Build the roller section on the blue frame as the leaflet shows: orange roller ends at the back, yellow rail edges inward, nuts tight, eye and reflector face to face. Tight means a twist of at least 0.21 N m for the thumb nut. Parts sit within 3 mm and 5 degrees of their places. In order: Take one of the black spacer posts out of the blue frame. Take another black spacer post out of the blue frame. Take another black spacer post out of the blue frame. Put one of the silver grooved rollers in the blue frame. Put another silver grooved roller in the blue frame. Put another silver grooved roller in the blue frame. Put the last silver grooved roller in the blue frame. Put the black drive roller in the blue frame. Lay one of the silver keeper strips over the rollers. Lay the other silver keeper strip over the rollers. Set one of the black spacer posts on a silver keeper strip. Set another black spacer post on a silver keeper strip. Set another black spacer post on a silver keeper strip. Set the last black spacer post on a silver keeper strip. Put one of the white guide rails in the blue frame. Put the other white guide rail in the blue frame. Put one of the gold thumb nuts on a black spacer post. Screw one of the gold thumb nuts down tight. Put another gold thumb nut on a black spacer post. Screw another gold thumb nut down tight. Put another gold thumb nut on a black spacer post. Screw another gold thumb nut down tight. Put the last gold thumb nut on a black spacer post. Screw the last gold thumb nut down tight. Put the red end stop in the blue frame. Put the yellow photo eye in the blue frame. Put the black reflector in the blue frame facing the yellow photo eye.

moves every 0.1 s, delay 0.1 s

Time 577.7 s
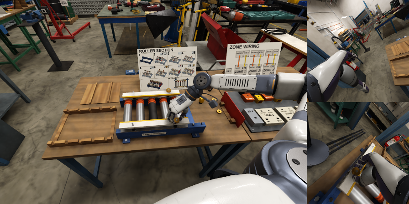C546 R528632347501600500406501467023t516528624i524566626m507566625r490542557l479541552e613557315 L367544273482591538541542419096t515512623i521394624m504394625r487393622l472396602e375553164

R499500501500541501500
R499500501500538501500
R499501501500536500500
R500501500500534500500
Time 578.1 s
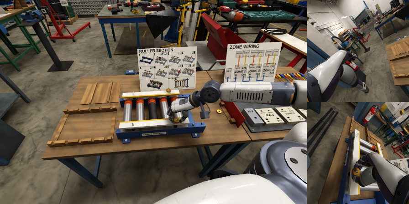C546 R528632347500600500403500525023t515528624i524565625m507565625r490543556l478542551e619556306 L367544273482591538541542419096t515512623i521394624m504394625r487393622l472396602e375553164

R500501500501534500500t500516495m499495498
R500501501500535500500
R500501501500537500500
R500501502500539500500
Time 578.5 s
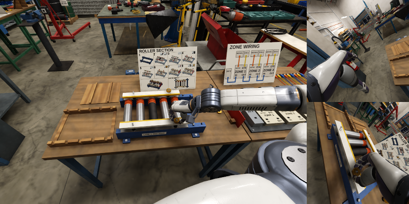C546 R528632346500600499429500571022t513528624i524565625m506566625r490543556l478542551e621556305 L367544273482591538541542419096t515512623i521394624m504394625r487393622l472396602e375553164

R500501502500545499500e481506527
R499501502500551499500 Le499502501
R499501502501555500500e461510546
R499501502500555500500t503517495
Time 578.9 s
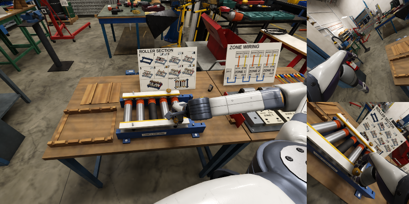C546 R528632347499600500484500599022t513528624i524564625m506565625r490543556l478542551e614558314 L367544273482591538541542419096t515512623i521394624m504394625r487393622l472396602e375552164

R500500502500556499500
R500501501499554498500
R500500501499549498500t505517496i499494498e458511528
R501500501499541499500
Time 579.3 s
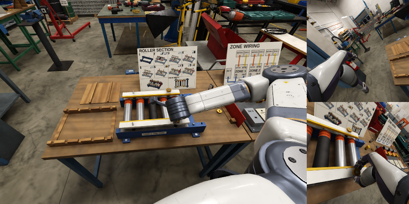C546 R528631347499600500555500583022t512528624i524564625m506566625r490543556l478542551e597563330 L367544273482591538541542419096t515512623i521394624m504394625r487393622l472396602e375553165

R501500501500531499500
R501500500500522499500
R500500501499512499500
hold
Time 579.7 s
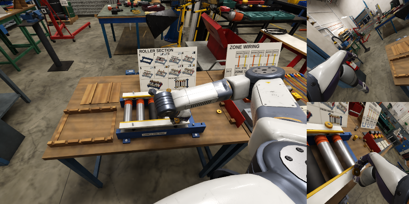C546 R528632347500600501583500556022t513528624i524564625m505566625r490543556l478542551e588567335 L367545273482591538541542419096t515512623i521394624m504394625r487393622l472396602e376553164

R500500501499501500500t505517495i498493498
hold
hold
Rt502508498i500496499m500497499
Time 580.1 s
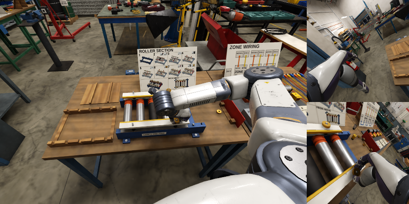C546 R528632347500600501584500554022t514528624i524565625m505566625r490543556l478542551e587567335 L367545273482591538541542419096t515512623i521394624m504394625r487393622l472396602e375553164

Rt499500500i501500500m500501500
Rt499498500i500502500m500502500
Rt500496500i500504500m500504500
Rt501493500i500508500m500508500r500499502l500499502
Rt502494500i500507500m501505500r500497503l501498503
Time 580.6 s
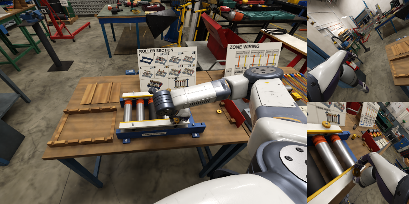C546 R528632347500600500584500554029t513524624i524568625m505569625r490543556l478542551e587567335 L367545273482591538541542419096t515512623i521394624m504394625r487393622l472396602e376553164

Rt502497500m501503500r500498506l501498505
Rr500499504l500499503
R500500500500495500500r500500503
R500500500500487500500r500500502l500500502
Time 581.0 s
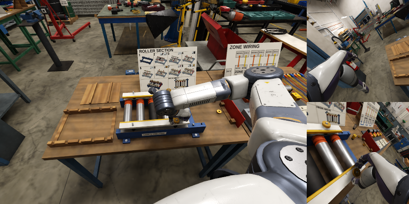C546 R528632347500600500584500555038t515520624i524574625m506573625r490540562l479540556e587567335 L367545273482591538541542419096t515512623i521394624m504394625r487393622l472396602e376553164

R500500499500477500500r500500502e513491495
R500500499500468500500r500500502
R500500499500458500500r500500502l500500502
R501501500500450500500r500500502
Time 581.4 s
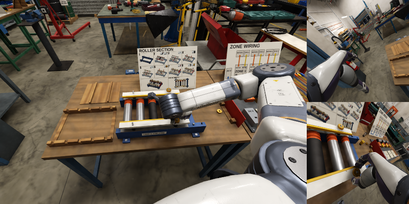C547 R528631347500600500560500580038t515520624i524574625m506573625r490540564l479539558e591563333 L367544273482591538541542419096t515512623i521394624m504394625r487393622l472396602e375553164

R501501500500446500500
R501500500500445501500
R501499500500445501500
R501500500500445501500
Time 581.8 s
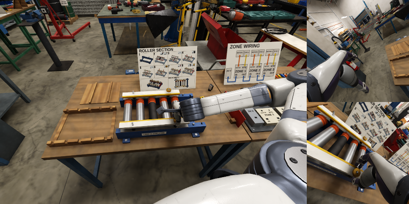C546 R528632347500600499501501600038t515520624i524574625m506573625r490540566l478539559e608559320 L367544273482591538541542419096t515512623i521394624m504394625r487393622l472396602e375553164

R500500501500450501500
R500500501500457501500
R500500501500462501500
R500500501500465501500
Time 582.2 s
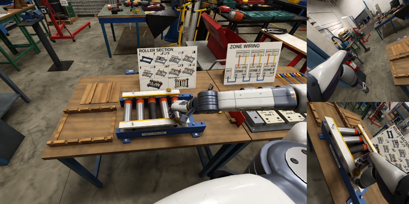C546 R528632347501600500432501573038t515520624i524574625m506573625r490540566l478539559e619556307 L367544273482591538541542419096t515512623i521394624m504394625r487393622l472396602e375553164

R500499502500466501500
R500499502500466501500
R500500501500466501500
R499500501500464501500
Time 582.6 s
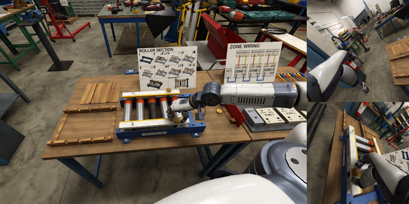C546 R528632347501600500406501535038t515520624i524574625m506573625r490540566l478539559e620555305 L367544273482591538541542419096t515512623i521394624m504394625r487393622l472396602e375553164

R499499500500462500500e489499517
R499499500500459500500
R500500500500454500500
R500501500500448500500e473502533
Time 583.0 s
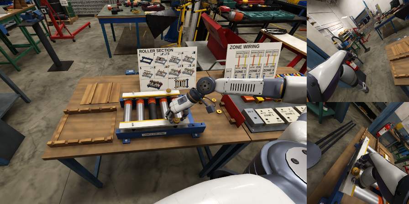C546 R528632347501600500400501491038t515520624i524574625m506573625r490540566l478539559e616556311 L367544273482591538541542419096t515512623i521394624m504394625r487393622l472396602e375553164

R500500500500445500500
R500499501500444500500
R500500500499444500500e461502534
R500500499500444499500
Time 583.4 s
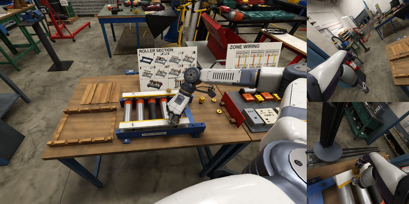C547 R528632347500600501432500427038t515520624i524574625m506573625r490540566l478539559e605558324 L367544273482591538541542419096t515512623i521394624m504394625r487393622l472396602e375553164

R500500500500444499500
R499501500500444499500e461499524
R499501501500444499500 Le499502501
R500501500501446499500e469496516
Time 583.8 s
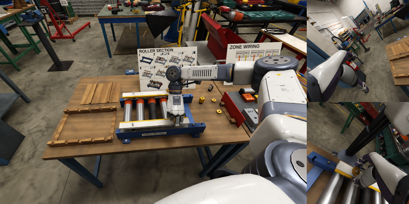C547 R528632347499600500502500400038t515520624i524574625m506573625r490540566l478539559e590558335 L367544273482591538541542419096t515512623i521394624m504394625r487393622l472396602e375553164

R501501500501453499500
R500499500501460499500
R501500500501470499500
R501500500501479499500
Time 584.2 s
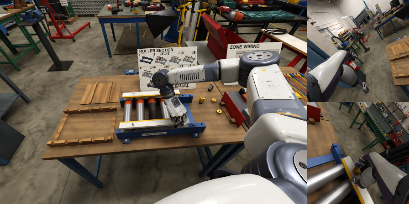C546 R528632347499600500567500426038t515520624i524574625m506573625r490540566l478539559e580557339 L367544273482591538541542419096t515512623i521394624m504394625r487393622l472396602e375553164

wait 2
R500500500500500500500
hold
Rt500502500i500498500m500498500
Rt500505500i500495500m500496500
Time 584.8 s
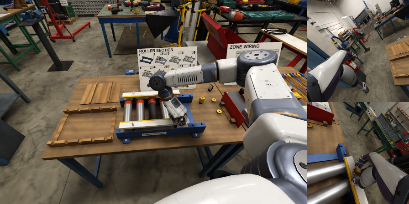C546 R528632347500600500576500435038t515520624i524574625m506573625r490540566l478539559e578557340 L367544273482591538541542419096t515512623i521394624m504394625r487393622l472396602e375553164

hold
Rt500504500i500495500m500496500
Rt500504500i500495500m500496500
Ri500495500m500501500
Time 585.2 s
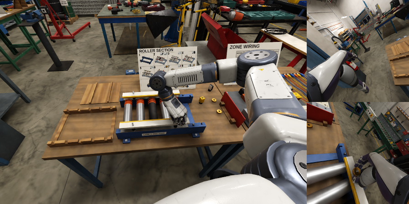C546 R528632347500600500576500435029t515525624i524568625m506569625r490540566l478539559e578557340 L367544273482591538541542419096t515512623i521394624m504394625r487393622l472396602e375553164

Rt500504500i500501500m500501500
Rt500504500
Rt500502500i499497500m500498500
Rt501505499i499493499m500496499r500500498l501500499
Rt501506498i499491498m500494498r500500497l501500497
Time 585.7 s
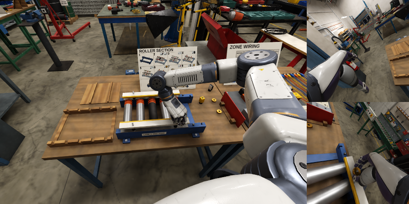C547 R528632347500600500576500435025t515528624i524568626m506570625r490540566l478539559e579557340 L367544273482591538541542419096t515512623i521394624m504394625r487393622l472396602e375553164

R500501500500505500500t501508497
R499500500500514500500t501510497i499492498m500495499r500500497e503498499
R499500500500525500500t501511497r500500497l500500498
R499500501500533500500l500500498
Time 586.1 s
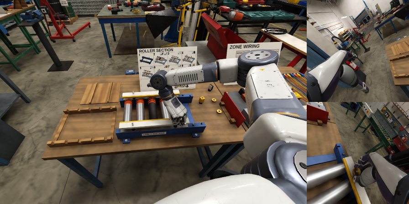C546 R528632347500600500568500427023t515529624i524566625m507568625r490540562l479540556e579556340 L367544273482591538541542419096t515512623i521394624m504394625r487393622l472396602e375553164

R500500500500542500500t501512497i498492498m499494498r500500497l500501498
R500500500500550500500t502512497i498491498m499493498l500501498e525502488
R500500500500555501500t502514496i498490497m499493497r500501497l500501498
R499500500500556501500l500501498
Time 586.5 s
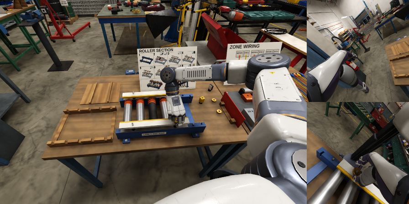C547 R528632347501600500514500401023t515529624i524566626m506568625r490540559l479540553e586558337 L367544273482591538541542419096t515512623i521394624m504394625r487393622l472396602e375553164

R499500500501555501500l500501498
R499500501500555500500m500494498r500501499e538497473
R499500501500555500500
R499500501500556501500
